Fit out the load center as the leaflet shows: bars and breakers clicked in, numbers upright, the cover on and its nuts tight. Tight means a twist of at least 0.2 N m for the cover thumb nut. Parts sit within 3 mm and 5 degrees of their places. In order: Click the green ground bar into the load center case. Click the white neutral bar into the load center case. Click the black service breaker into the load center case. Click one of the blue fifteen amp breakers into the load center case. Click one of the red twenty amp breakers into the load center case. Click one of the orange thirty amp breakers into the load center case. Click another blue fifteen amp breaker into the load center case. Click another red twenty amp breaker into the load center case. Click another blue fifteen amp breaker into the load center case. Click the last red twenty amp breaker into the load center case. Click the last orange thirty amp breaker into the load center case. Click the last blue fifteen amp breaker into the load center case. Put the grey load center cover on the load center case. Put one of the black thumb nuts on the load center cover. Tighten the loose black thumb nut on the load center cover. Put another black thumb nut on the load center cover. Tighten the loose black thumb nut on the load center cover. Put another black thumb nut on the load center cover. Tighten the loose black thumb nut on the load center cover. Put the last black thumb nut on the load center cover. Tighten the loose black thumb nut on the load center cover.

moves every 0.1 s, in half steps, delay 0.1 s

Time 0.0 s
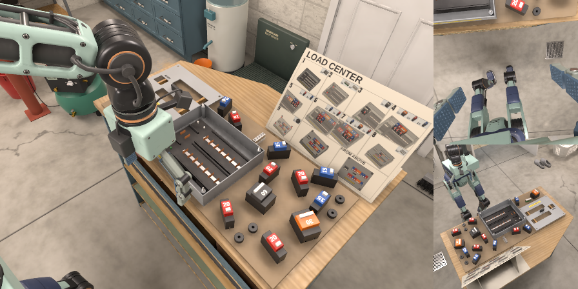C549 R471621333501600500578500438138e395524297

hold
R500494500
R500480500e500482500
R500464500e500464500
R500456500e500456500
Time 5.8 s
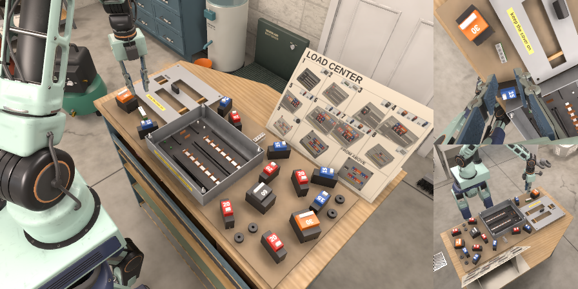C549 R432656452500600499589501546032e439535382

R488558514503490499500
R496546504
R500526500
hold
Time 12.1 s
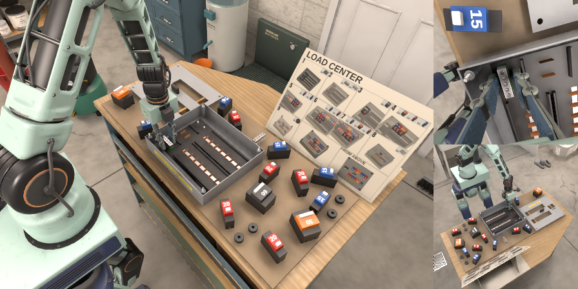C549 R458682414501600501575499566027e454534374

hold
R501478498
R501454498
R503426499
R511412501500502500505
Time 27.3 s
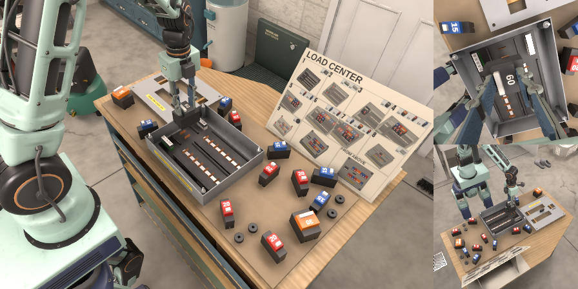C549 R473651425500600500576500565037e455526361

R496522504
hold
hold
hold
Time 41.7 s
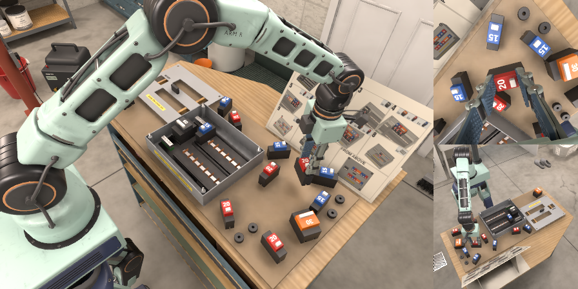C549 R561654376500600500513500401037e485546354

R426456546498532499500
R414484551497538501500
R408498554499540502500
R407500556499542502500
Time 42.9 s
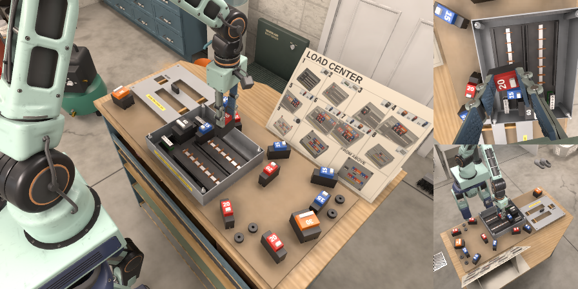C549 R502649411501600500431500427037e446527368

R453528528501518503500
R478536513501508503500
R494524504
R499508502
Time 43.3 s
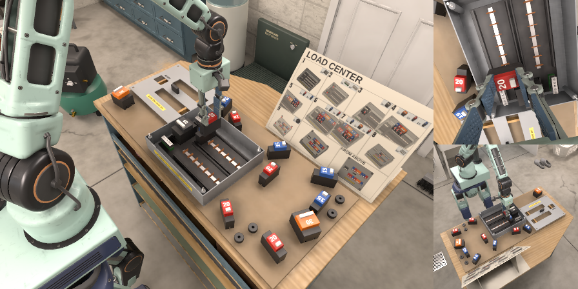C549 R496655415500600500425499434037e444529372

hold
hold
R500512500
R502528501503500499500
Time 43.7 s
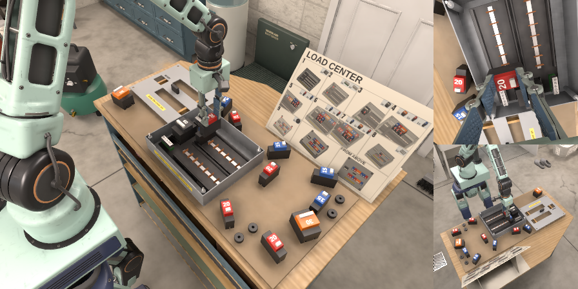C549 R496656415500600500425500434037e445530373

R500542500
R500548500
R500544500
R499536502
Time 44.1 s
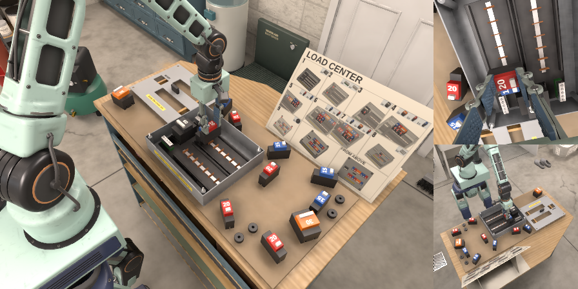C549 R496666415500600501425501434037e448534377

R497530501
R500526500
R500522500
R500518500
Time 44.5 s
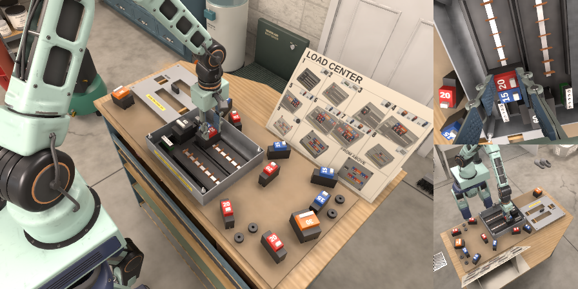C549 R496671416500600501425501434037e450536379

hold
R499518497
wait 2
R499508497
R499498497
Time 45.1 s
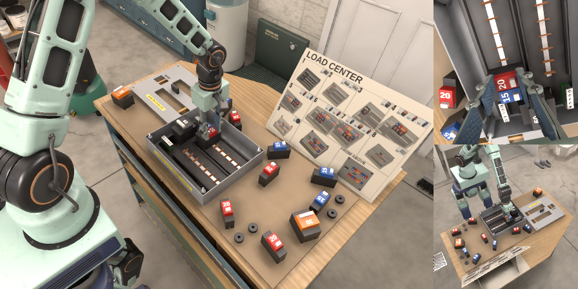C549 R496671416500600501425501434037e450536379

R499496497
hold
hold
R500500500
R500504500500500500515
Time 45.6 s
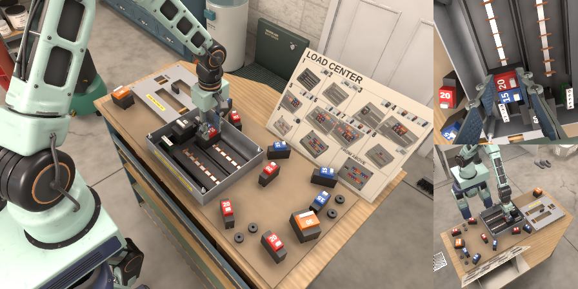C549 R496671416500600501425501434037e449536379

R500504500500500500512
hold
hold
hold
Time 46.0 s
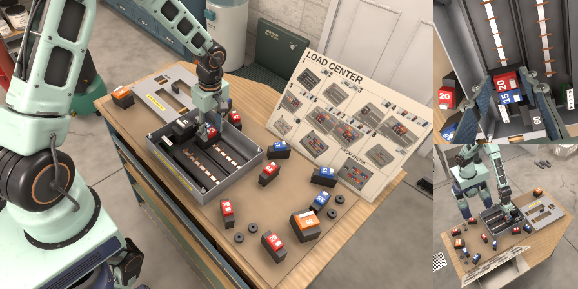C549 R496672416500600501425501434049e450536379

hold
R501480498
R502456496500500500505
R513442482500494500500
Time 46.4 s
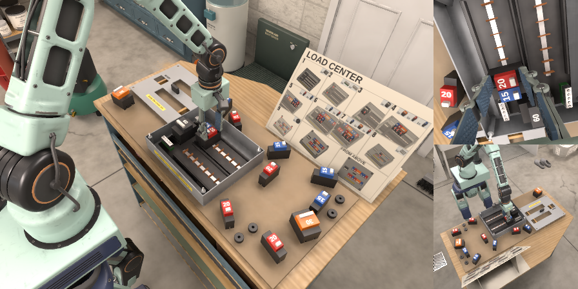C549 R496669416500600501425501434049e449536378

R530444463500488500500
R549466442500478500500
R563488429500468500500
R567498424499464502500
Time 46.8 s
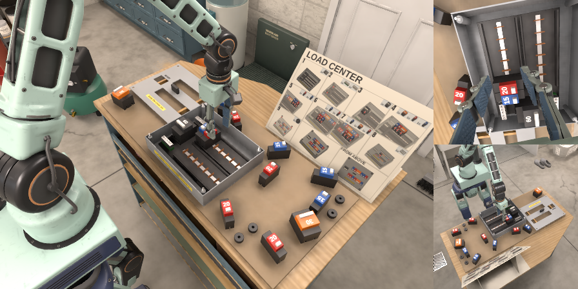C549 R505659404500600502437502422054e452529368

R569500420498464499500
R569500420498464499500
R567500420500462500500
R570500419500462500500
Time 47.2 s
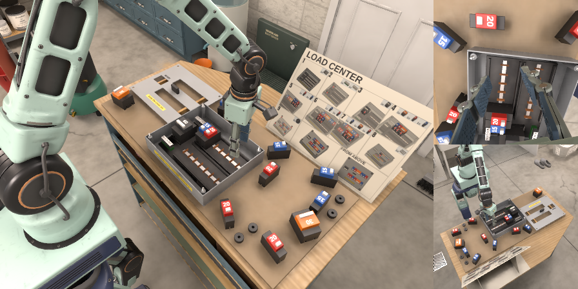C549 R521659386500600501461501408054e462530360

R569500420500462500500
R569500420498462499500
R567502420498462499500
R567500420500464500500
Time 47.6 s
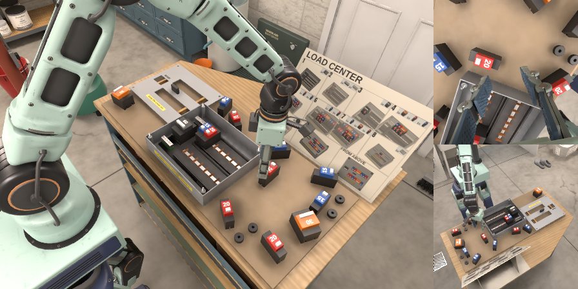C549 R534659371500600500486500401054e469531353

R569500420501464498500
R570500419501462498500
R569500420498462499500
R564504427498468499500
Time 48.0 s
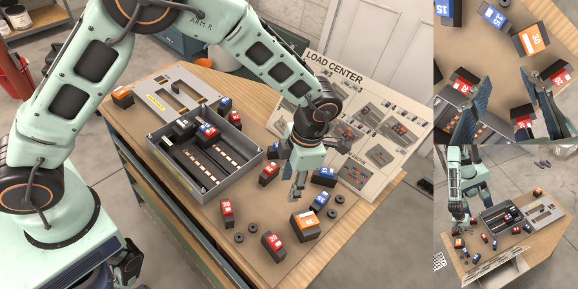C549 R551659351500600500517500402054e481537341

R556510438501476498500
R535524457501486498500
R518532478498492499500
R505522494
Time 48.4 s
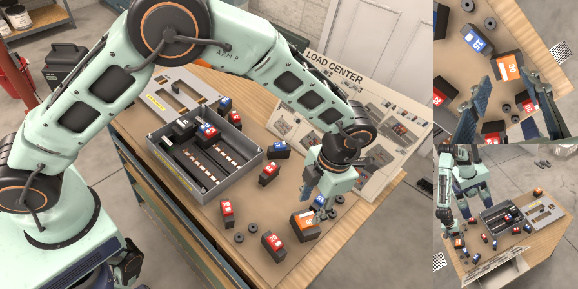C549 R559664341500600500530500405054e488543336

R502508501
hold
hold
R499516497
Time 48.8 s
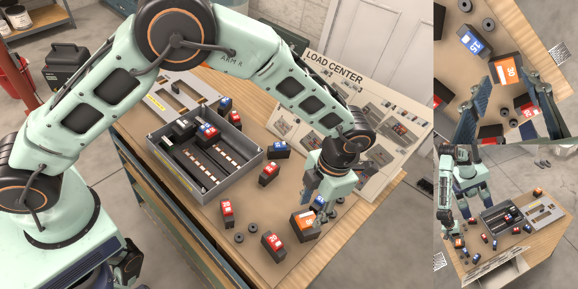C549 R559665341500600500530499405054e489543336

R500532496
R499542497
R500540500502500501492
R500528500
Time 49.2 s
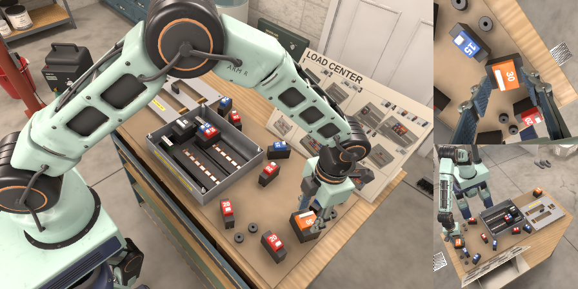C549 R559673340500600500530500405054e492547336

R501512498501500498471
R500504500
hold
hold
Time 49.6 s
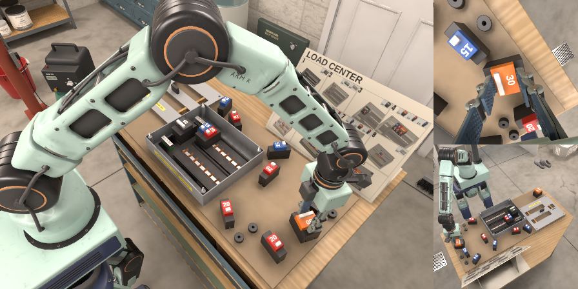C549 R560674340500600500530500405037e493548336

R500478500
R500452500
R500420500
R497398505500498500500
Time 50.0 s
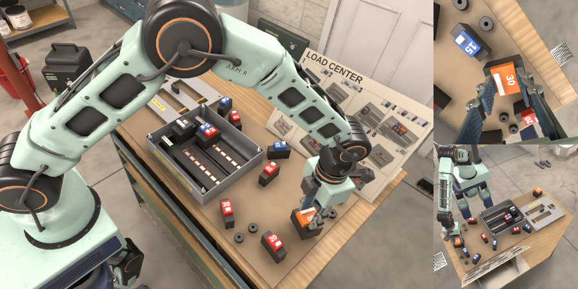C549 R559665340500600500530500405037e489543336

R481402524500480500500
R462424546500460500500
R444458566499444502500
R434484579499434502500
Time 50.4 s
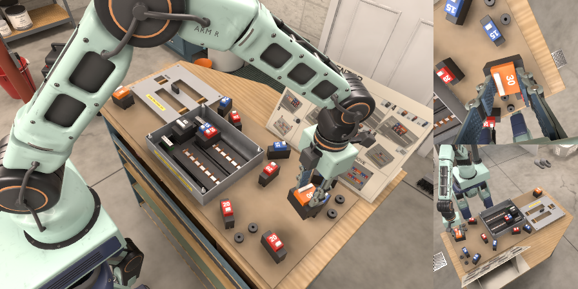C549 R554649347501600500549500413037e481535336

R430498581499430502500
R433498580500432500500
R434498579502432501500
R433498580501432503500
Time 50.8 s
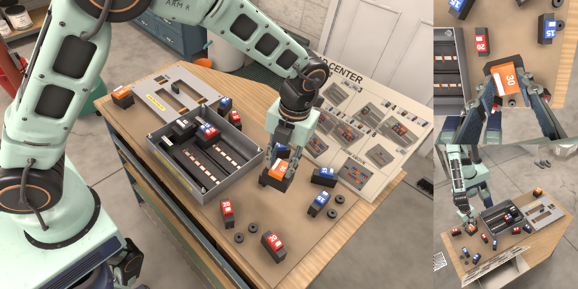C549 R539648365501600500586499450037e472529339

R432498582499432502500
R429498583500432500500
R431498580502432501500
R431500580502430501500
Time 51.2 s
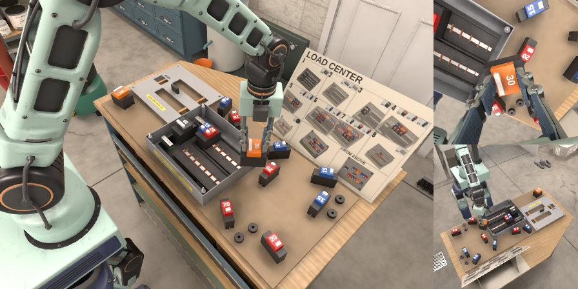C549 R522648385501600500600499507037e466526343

R433500580502432501500
R433498580501434503500
R437504576501440503500
R444512568502450501500
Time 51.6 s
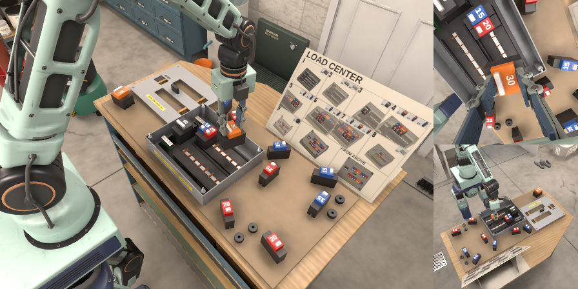C549 R507649402500600500584500554037e464526348

R462526544500470500500
R481534520500486500500
R494524508502496501500
hold
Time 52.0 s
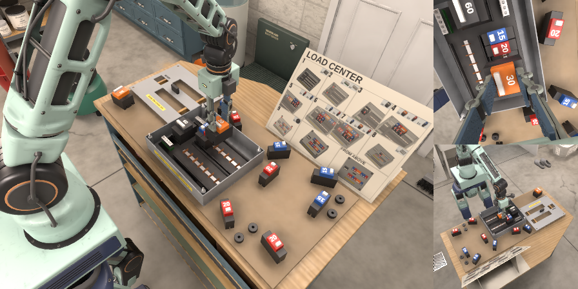C549 R502655409500600500575500566037e466529352

hold
hold
R501514498
R499530497
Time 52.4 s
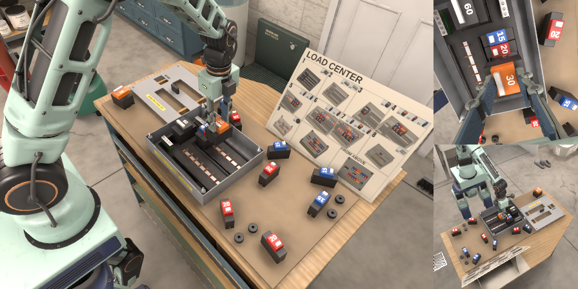C549 R502655409500600500575500566037e466529352

R498542499501500498500
R498546499
R497544501
R498536504
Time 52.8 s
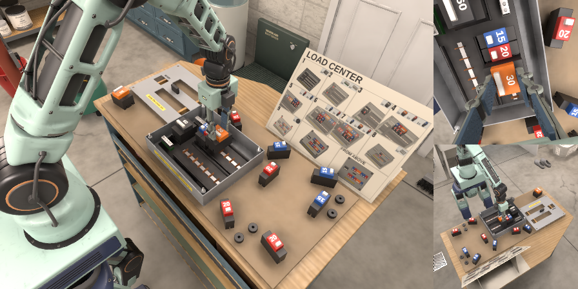C549 R501665409501600500575499566037e469532355

R499530502
R500524500
R500520500
R501516498
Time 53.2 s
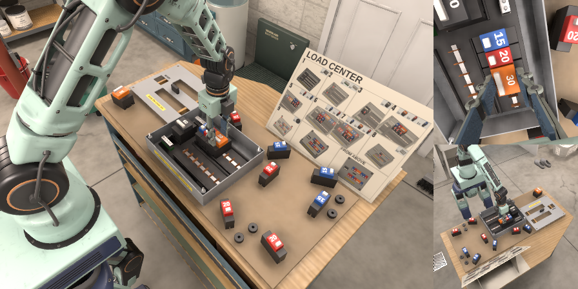C549 R501671409501600500575499566037e472536359

R501516498
hold
hold
R501506498
R501498498
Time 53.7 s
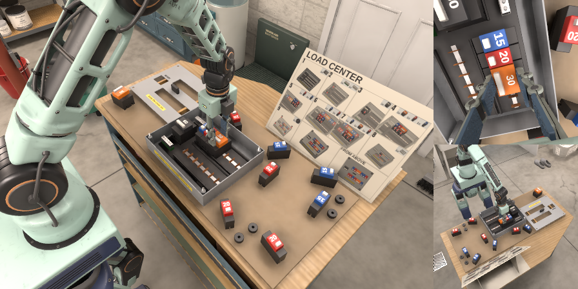C549 R501671409501600500575499566037e472536359

R501496498
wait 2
R501500498
R501504498500500500514
R501504498500500500512
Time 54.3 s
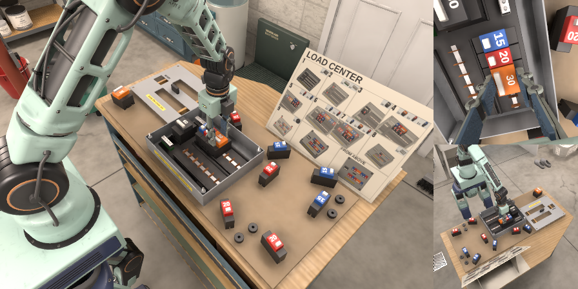C549 R501671409501600500575499566037e472536359

hold
hold
hold
hold
R500482500
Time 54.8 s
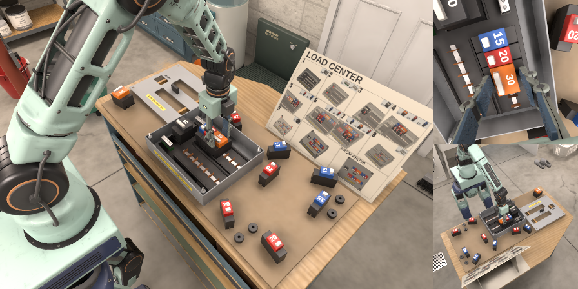C549 R502672409501600500575499566049e472536359

R500460504500500500505
R503442521500496500500
R505442543500492500500
R510464570500486500500
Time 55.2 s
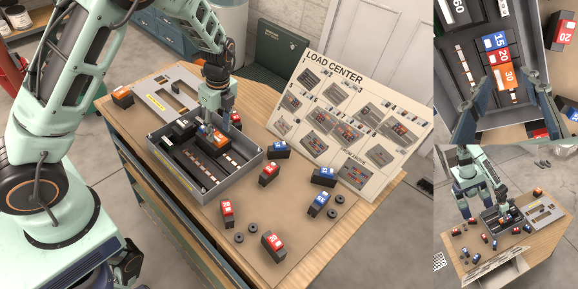C549 R502662412501600500574499567054e469533357

R513488589500482500500
R513500598499482502500
R513502603500480500500
R514502601500480500500
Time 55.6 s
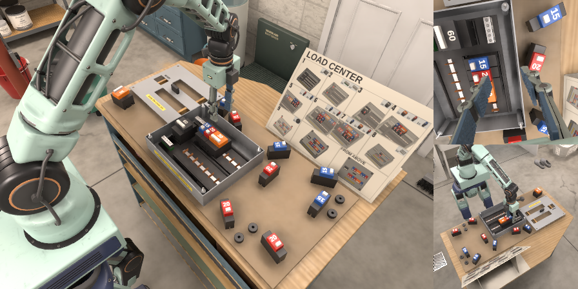C549 R504659429500600500566500575054e472539364

R513502598500480500500
R513506589501482498500
R512512580503484499500
R507524553503490499500
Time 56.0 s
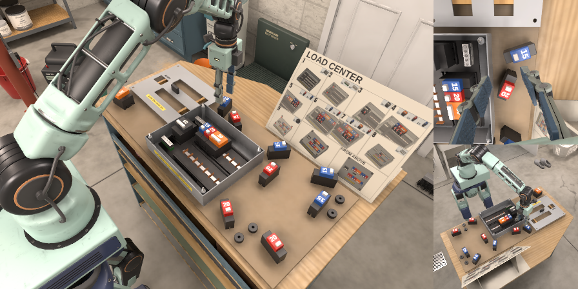C549 R507660452500600499553501585054e475557380

R504532527
R503522508
hold
R500500500
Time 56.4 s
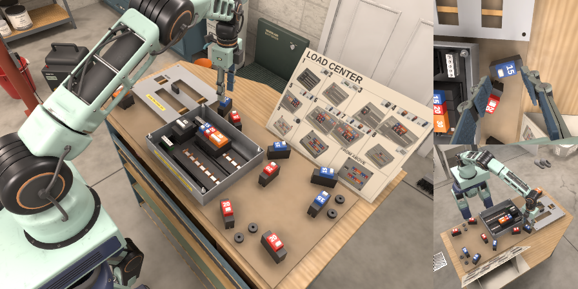C549 R508665458500600500550500587054e476562383

hold
R500502500
R500514500
R499530502
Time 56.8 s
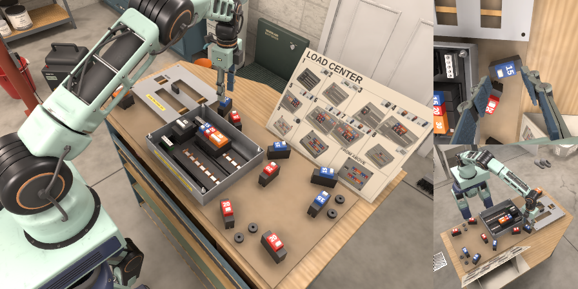C549 R508665458500600500550500587054e476562384

R499540502
R502540501500500500492
R500528500
R500512500500500500471
